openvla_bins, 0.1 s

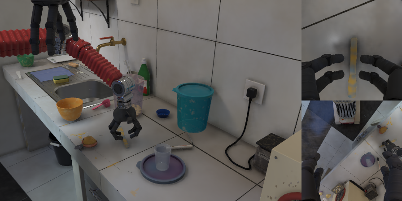R -232 -145 666, -1 91 42, 12 -42 90, 126, tips 18 -74 147, 18 74 147, -18 74 147, -18 -74 147. L -108 157 1158, 0 91 42, -95 13 -28, 28, tips 18 22 131, 18 -22 131, -18 -22 131, -18 22 131. Camera 654, 1 -91 -42

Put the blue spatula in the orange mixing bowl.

128 128 128 128 128 128 255 128 128 128 128 128 128 128 128 128 128 128 128 128 128 128 128 128 128 57 128 128 128 128 128 128 128 128 128 128 128 128
